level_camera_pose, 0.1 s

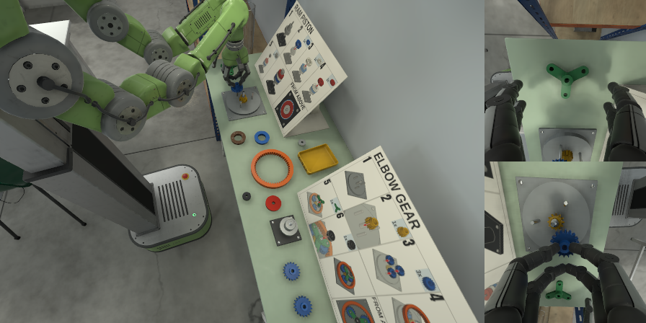R -22 643 710, 0 100 0, -95 0 -30, 11, tips 18 -14 146, 18 13 145, -18 6 143, -18 -5 143. L -50 671 868, 0 100 0, 97 0 24, 126, tips 18 74 147, 18 -74 147, -18 -74 147, -18 74 147. Base. Camera 727, 1 88 47, 100 -1 0
R495661428500600500405500470011t500500500i500500500m500500500r500500500 L487668467500600500597500524126t500500500i500500500m500500500r500500500 B500500500

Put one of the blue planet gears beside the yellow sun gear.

R494663427499600500405499469000t500516493i500478489m500485491r500515491
